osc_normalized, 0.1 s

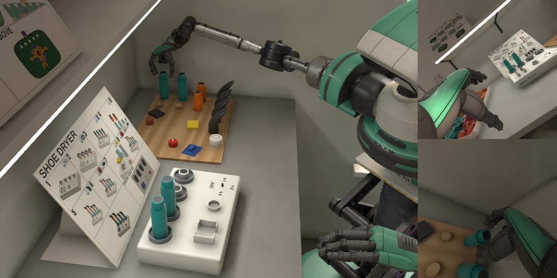R 412 -834 120, 0 0 -100, 57 -82 0, 53, tips 15 13 124, 23 80 125, 6 80 126, -10 40 66, -22 40 59. L 553 245 192, 41 -46 -79, -53 59 -62, 96, tips 15 12 123, 21 -106 124, 4 -106 125, -13 -107 122, -28 -104 102. Base. Camera 1053 578 806, -43 -72 -54, -86 51 1

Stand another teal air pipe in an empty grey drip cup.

[0.003, -0.002, -0.032, 0.000, 0.000, 0.000, -0.10, 0.000, 0.000, 0.000, 0.000, 0.000, 0.000, 0.000, 0.000, 0.000, 0.000, 0.000, 0.000, 0.000, 0.000, 0.000, 0.000, 0.000, 0.000, 0.000, 0.000, 0.000, -1.00, 0.000, 0.000, 0.000, 0.000, 0.000, 0.000, 0.000, 0.000, 0.000, 0.000, 0.000, 0.000, 0.000, 0.000, 0.000, 0.000, 0.000, 0.000]
